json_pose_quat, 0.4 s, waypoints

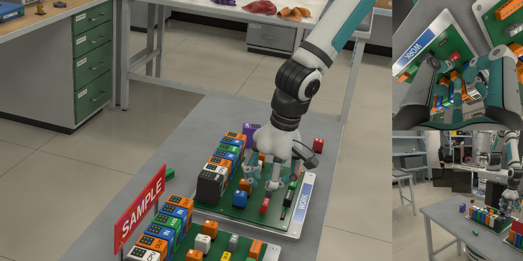R 419 372 86, 12 -2 -99, 99 -3 13, 31, tips 0 -23 147, 26 -9 109, 14 19 147, -14 20 147, -25 -8 108. Base. Camera 300 1332 685, 25 -85 -46, -94 -32 8
{"arm": {"position": [0.419, 0.372, 0.086], "rotation": [0.051, 0.716, 0.696, 0.037], "gripper": 0.031, "thumb": [0.000, -0.023, 0.147], "index": [0.026, -0.009, 0.109], "middle": [0.014, 0.019, 0.147], "ring": [-0.014, 0.020, 0.147], "little": [-0.025, -0.008, 0.108]}, "base": [0.000, 0.000, 0.000]}

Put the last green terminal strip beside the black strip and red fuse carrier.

{"arm": {"position": [0.504, 0.358, 0.125], "rotation": [0.024, 0.774, 0.632, 0.013], "thumb": [0.000, -0.022, 0.146], "ring": [-0.013, 0.020, 0.147], "little": [-0.026, -0.008, 0.109]}}
